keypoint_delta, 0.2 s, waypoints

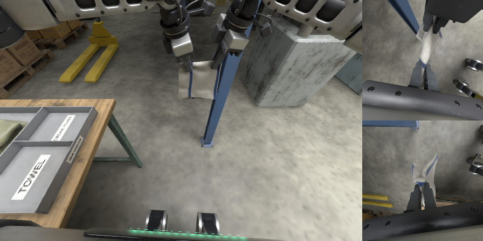R 111 239 434, -23 96 17, 17 22 -96, 8. L 23 238 417, 26 93 26, 17 22 -96, 8. Base. Head 3 52. Camera 462, 0 78 62, 100 0 0

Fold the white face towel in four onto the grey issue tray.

R499500500501500495499498504 L499500500499499504501501495 B504500533 E499500
